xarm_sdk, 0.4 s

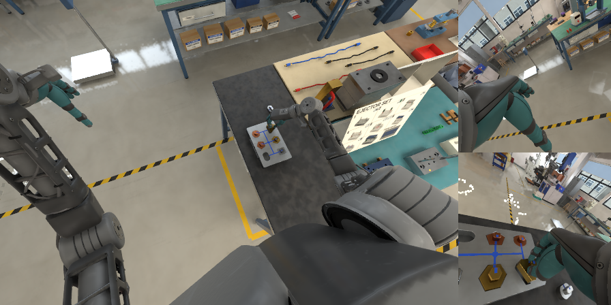R 388 -463 80, 2 5 -100, 78 63 4, 8, tips 15 34 124, 24 57 125, 6 58 126, -10 43 55. L 642 154 478, 0 0 -100, -100 0 0, 96, tips 15 12 123, 21 -106 124, 4 -106 125, -13 -107 122. Base. Camera 202 -30 835, 25 -18 -95, -59 -81 0
right.set_servo_cartesian([388.4, -463.2, 80.2, 177.5, -1.7, 128.9])
right.set_gripper_position(74)
right.move_thumb(15.5, 34.5, 124.2)
right.move_index(23.5, 57.4, 125.1)
right.move_middle(5.7, 58.3, 125.7)
right.move_ring(-9.9, 42.9, 55.4)
left.set_servo_cartesian([641.7, 153.8, 477.9, -180.0, 0.0, -90.0])
left.set_gripper_position(850)
left.move_thumb(15.1, 12.0, 123.1)
left.move_index(21.1, -105.7, 124.2)
left.move_middle(4.0, -106.2, 125.3)
left.move_ring(-12.5, -106.9, 121.5)
base.move(0.0, 0.0, 0.0)

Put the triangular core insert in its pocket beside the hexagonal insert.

right.set_servo_cartesian([388.6, -464.6, 78.2, 177.4, -1.6, 128.9])
right.set_gripper_position(0)
right.move_thumb(15.6, 42.1, 121.8)
right.move_index(22.9, 54.8, 123.9)
right.move_middle(6.0, 54.1, 123.6)
right.move_ring(-9.9, 42.7, 55.5)
left.set_servo_cartesian([641.7, 153.6, 477.9, -180.0, 0.0, -90.0])
base.move(0.0, -0.1, 0.0)
